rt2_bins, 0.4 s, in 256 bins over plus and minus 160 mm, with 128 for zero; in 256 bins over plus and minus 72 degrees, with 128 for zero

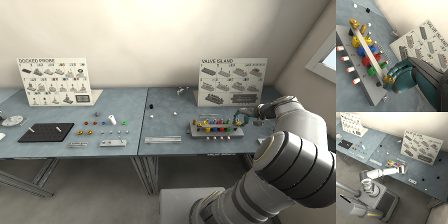R 414 -211 87, 0 0 -100, 95 31 0, 18, tips 12 22 105, 18 53 105, 3 53 106. Base. Camera 21 156 551, 72 -2 -69, -3 -100 0

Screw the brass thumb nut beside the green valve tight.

0 128 127 127 128 128 56 246 128 128 128 128 128 128 128 128 128 128 128 128
